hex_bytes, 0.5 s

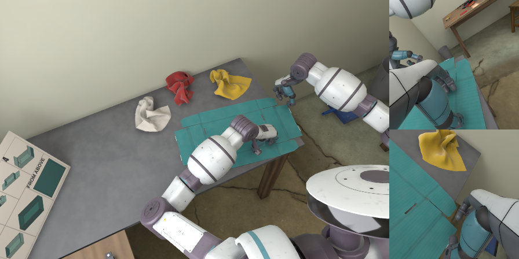R 385 1229 887, 18 90 -38, -39 43 82, 24, tips 24 27 133, 25 89 135, 8 55 93. L 257 1244 666, 0 100 1, -85 0 -53, 60, tips 20 -17 153, 30 -96 154, 5 -99 154. Base. Camera 2007, -3 85 52, 100 4 0

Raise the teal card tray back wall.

800800800800800800CCB80080080080080080080080080074088B77080980583978F80580D7FF7F87EC800800800800800800800
